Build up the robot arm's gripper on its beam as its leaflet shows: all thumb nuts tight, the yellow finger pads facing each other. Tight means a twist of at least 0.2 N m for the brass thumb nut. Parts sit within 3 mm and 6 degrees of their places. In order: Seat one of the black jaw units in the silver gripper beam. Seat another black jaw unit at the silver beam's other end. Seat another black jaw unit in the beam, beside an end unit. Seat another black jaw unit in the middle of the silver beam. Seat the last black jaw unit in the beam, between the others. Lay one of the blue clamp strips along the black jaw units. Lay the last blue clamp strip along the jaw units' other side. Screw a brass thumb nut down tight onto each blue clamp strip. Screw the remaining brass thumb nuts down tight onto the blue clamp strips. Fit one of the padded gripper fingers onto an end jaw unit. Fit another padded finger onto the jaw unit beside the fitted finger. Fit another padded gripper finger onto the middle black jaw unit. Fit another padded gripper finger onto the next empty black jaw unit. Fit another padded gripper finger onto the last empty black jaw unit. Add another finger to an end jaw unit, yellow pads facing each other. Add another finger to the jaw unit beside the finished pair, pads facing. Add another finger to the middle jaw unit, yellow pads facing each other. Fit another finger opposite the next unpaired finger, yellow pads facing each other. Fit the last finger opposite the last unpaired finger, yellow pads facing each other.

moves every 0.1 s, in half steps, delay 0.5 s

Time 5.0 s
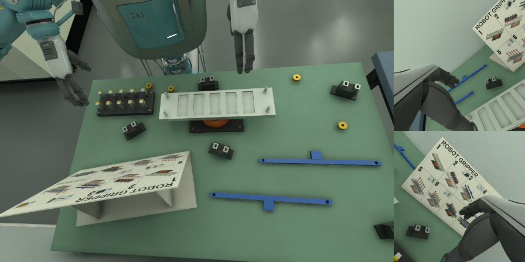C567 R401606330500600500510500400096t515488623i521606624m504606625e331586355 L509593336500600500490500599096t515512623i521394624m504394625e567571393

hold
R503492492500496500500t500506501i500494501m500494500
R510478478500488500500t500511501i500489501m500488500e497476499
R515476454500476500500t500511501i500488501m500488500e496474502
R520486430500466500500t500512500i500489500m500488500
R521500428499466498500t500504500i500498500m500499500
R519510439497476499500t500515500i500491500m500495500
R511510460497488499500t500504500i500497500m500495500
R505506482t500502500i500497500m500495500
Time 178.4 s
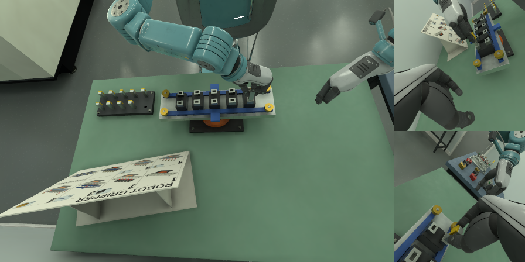C567 R521627326500600500600500498001t516535624i516556625m507545563e440589366 L571626319500600500588500548023t516480624i515426625m506456574e627582390

Ri500501500
Rt500498500i500501499
R498496501t500498500i500502499
R498490501t500498500i499503500
R500478500t500494500i499508500m500498503
R498466501t499495500i499506500m500499504
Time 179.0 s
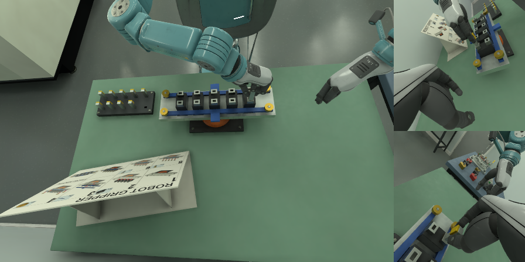C567 R521627326500600500600500498002t516534624i516557626m507545563e440589366 L571626319500600500588500548023t516480624i515426625m506456574e627582390

R491456504t499498500m499499508
R473454508
R443464514m500501504e443482510
R411482522m500500502e414492518
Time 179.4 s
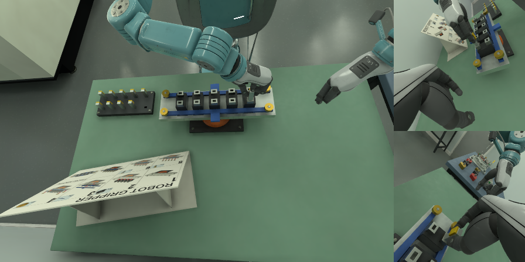C567 R520626326500600500600500498007t516531625i516560625m507545563e440589366 L571626319500600500588500548023t516480624i515426625m506456574e627582390

R387498526m500500502
R375508524m500500502
R369518520m500500502
R368524519e402518556
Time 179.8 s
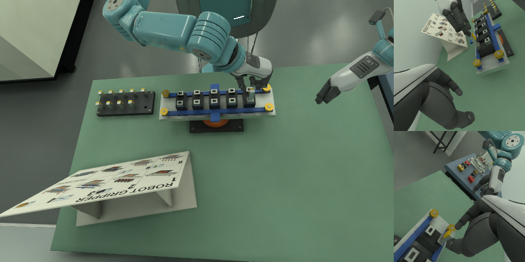C567 R518618327500600500600500498013t515527625i515566625m506543571e438585366 L571626319500600500588500548023t516480624i515426625m506456574e627582390

R368528519e412514558
R369530516e419514564
R370536513
R372538513
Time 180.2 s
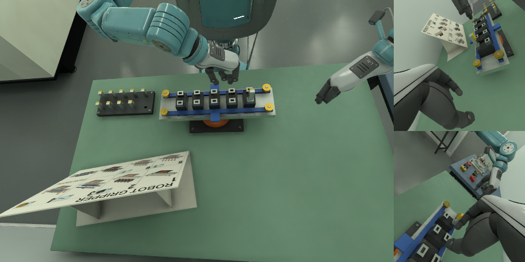C567 R496616331501600499600499497012t515528625i515566625m506543573e417586371 L571626319500600500588500548023t516480624i515426625m506456574e627582390

R373542514
R375546514
R377552513501500502500e461504556
R379556514
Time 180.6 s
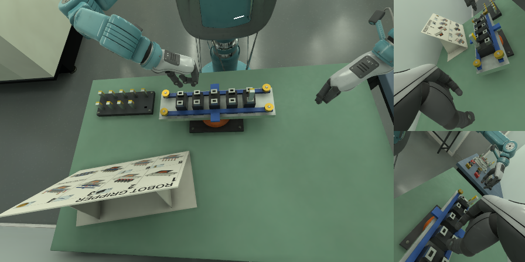C567 R469622335501600499600499498012t515528625i515566625m506543574e398589384 L571626319500600500588500548023t516480624i515426625m506456574e627582390

R386558515
R395558515
R418552512
R445540509
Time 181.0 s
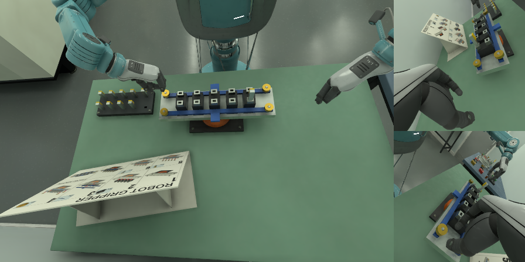C567 R443630338501600500600499498012t515528625i515566625m506543574e386593397 L571626319500600500588500548023t516480624i515426625m506456574e627582390

R473522503
hold
hold
hold
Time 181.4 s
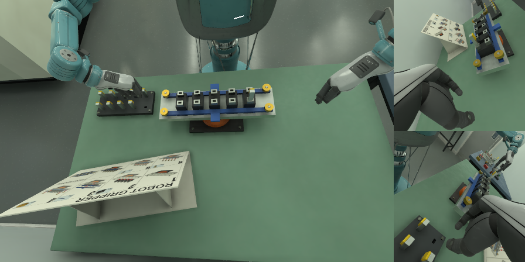C567 R419642341501600500600499498012t515528625i515566625m506543574e381594407 L571626319500600500588500548023t516480624i515426625m506456574e627582390

R500514500
R500528500t500504500i500497500
R500534500t500506500i500495500
R500528500i500495500
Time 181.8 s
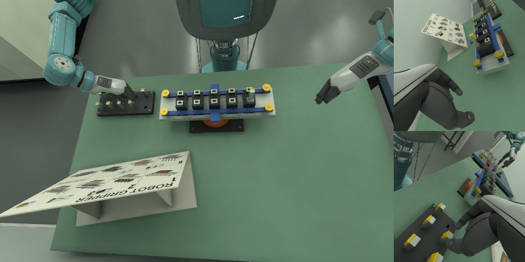C567 R411648341501600500600499498012t515528625i515566625m506543574e380596408 L571626319500600500588500548023t516480624i515426625m506456574e627582390

R500518500t500505500i501494500
Rt500505500i501494500
Rt500501500i500499500
Rt500504498i500495498m500500499
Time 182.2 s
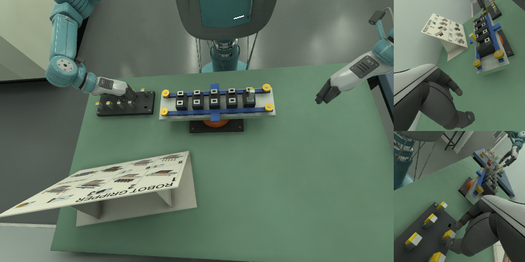C567 R411650342500600500600500498011t515528625i515566626m506543574e381597408 L571626319500600500588500548023t516480624i515426625m506456574e627582390

R500494500t500508497i501491497m500500497
R500486500t501511496i502489496
R500472500m500500497
R502462499t501511497m500500497
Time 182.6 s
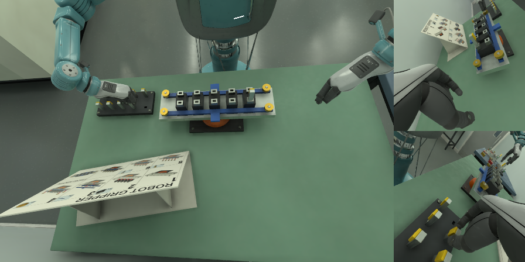C567 R411654341500600500600500498003t515534625i516560626m506543574e381598408 L571626319500600500588500548023t516480624i515426625m506456574e627582390

R516456497m500500497
R534454494m500500497e500482491
R561444489
R585432484m500500497
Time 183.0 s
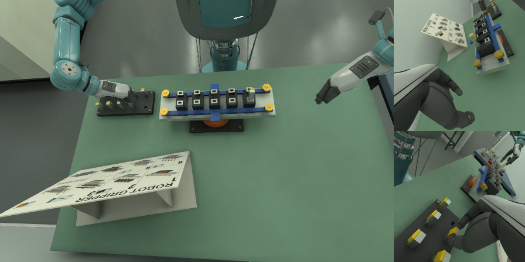C567 R411653341500600500600500498002t515535624i516559625m506544572e381598408 L571626318500600500588500548023t516480624i515426625m506456574e627582390

R601428482
R607430481m500500497
R615436482e535482445
R618442481e541480440
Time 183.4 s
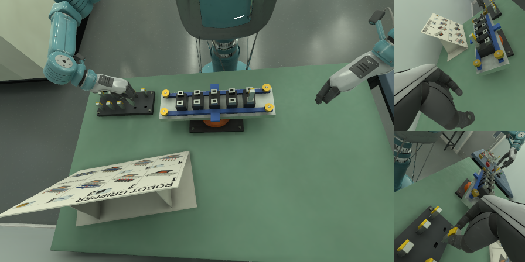C567 R415645341500600500600500498002t515535624i516559625m507544568e381595407 L571626319500600500588500548023t516480624i515426625m506456574e627582390

R621452482m500501498e551484436
R623462481e559488435
R626472479e566488436
R628480478e575488436
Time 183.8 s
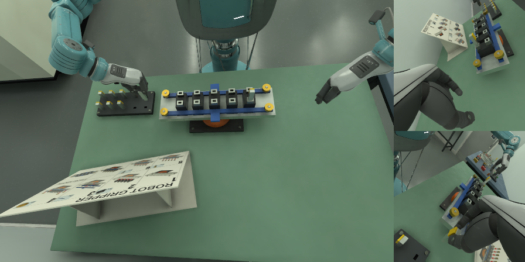C567 R434630337500600500600500498002t515535624i516559625m507544565e385592399 L571626319500600500588500548023t516480624i515426625m506456574e627582390

R630490478e583488440
R628496478
R623504481
R614512480
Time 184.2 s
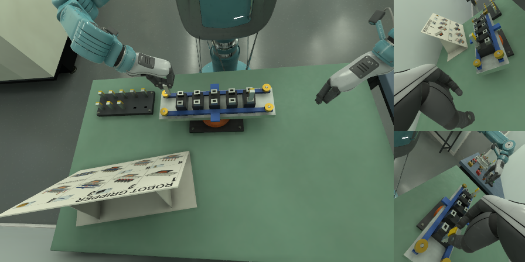C567 R459620334499600500600501498002t515535624i516559625m507545563e395588386 L571626318500600500588500548023t516480624i515426625m506456574e627582390

R588518485
R559520489
R528514494
hold
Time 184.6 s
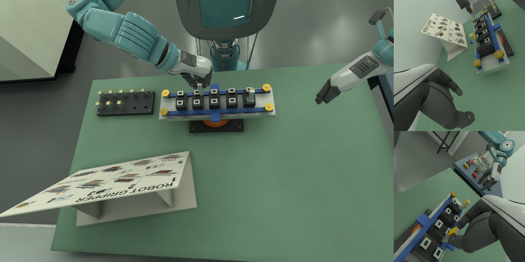C567 R486617329499600501600501498002t515535624i516559625m507545563e412586374 L571626318500600500588500548023t516480624i515426625m506456574e627582390

hold
hold
R499504498
R500506500500502500500
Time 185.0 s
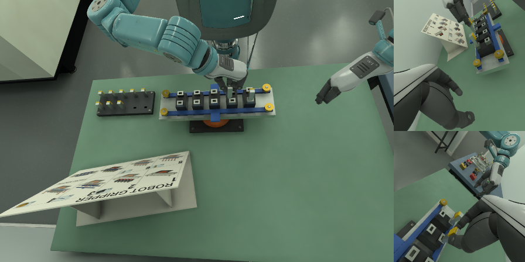C567 R505620326499600500600501498002t515535624i516559625m507545563e428587368 L571626318500600500588500548023t516480624i515426625m506456574e627582390

R498508501t502511497
R498510501
R500512500
R500512500
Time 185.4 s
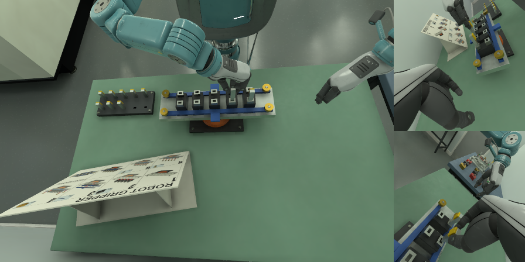C567 R506621326500600500600500498002t515535624i516559625m507545563e428587368 L571626319500600500588500548023t516480624i515426625m506456574e627582390

R500510500
R500508500
R500506500
hold
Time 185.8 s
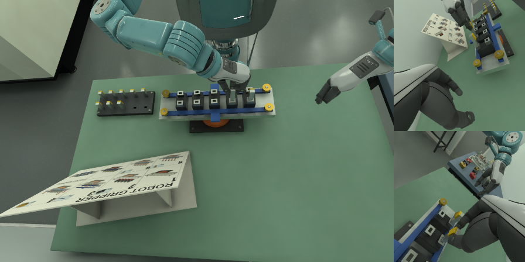C567 R506623326500600500600500497002t515535624i516559625m507545563e428588368 L571626319500600500588500548023t516480624i515426625m506456574e627582390

hold
hold
Rt501505499i501495499
R500502500t499500500i500499500e498494501
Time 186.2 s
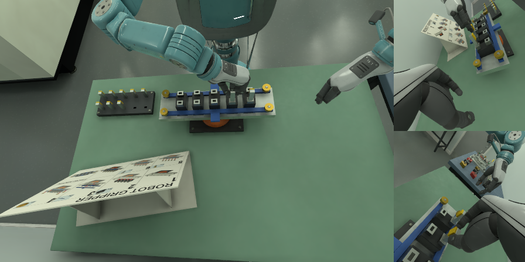C567 R506625326500600500600500497002t516535624i516559625m507545563e428589368 L571626319500600500588500548023t516480624i515426625m506456574e627582390

Rt500499500i500501500
Rt500499500i500501500
R500498500t501498500i500502500
R500492500t500497500i499503500
R500476500t500494500i499505500m500499504
R496466502
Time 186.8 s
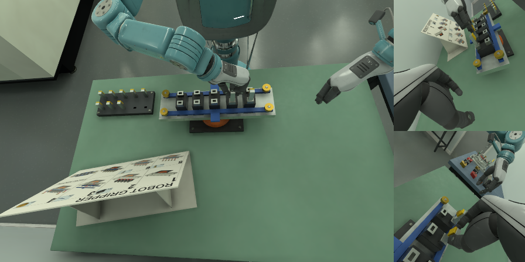C567 R506625326500600500600500497003t516534625i516560626m507545563e428589368 L571626319500600500588500548023t516480624i515426625m506456574e627582390

R485462505m500499508
R463464510
R430466515
R402470521m499500502
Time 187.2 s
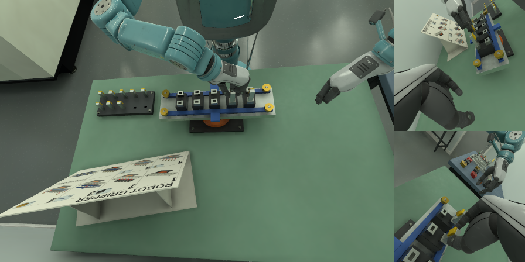C567 R506625326500600500600500497007t516532625i516562626m507545563e428589368 L571626318500600500588500548023t516480624i515426625m506456574e627582390

R384484525m499500502e409496542
R378496525m500500502e409500551
R375510524m500500502e412510558
R375522524e420516561
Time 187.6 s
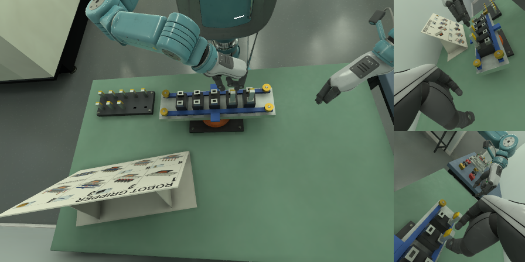C567 R503618327500600500600500497013t515527625i515566626m507543570e425585368 L571626318500600500588500548023t516480624i515426625m506456574e627582390

R374532523e428520565
R377538519e437516565
R379544518e447514563
R382550515501498502500e456514559
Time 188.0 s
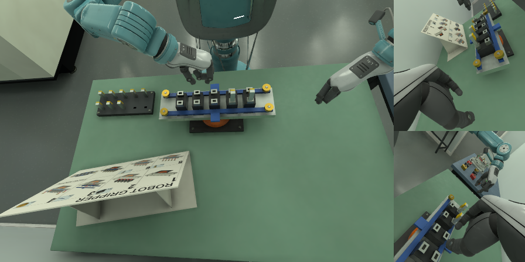C567 R480614332500600499600500497013t515527625i515567626m506543573e407585377 L571626319500600500588500548023t516480624i515426625m506456574e627582390

R382554515e461510556
R384558514
R386558513
R387560511
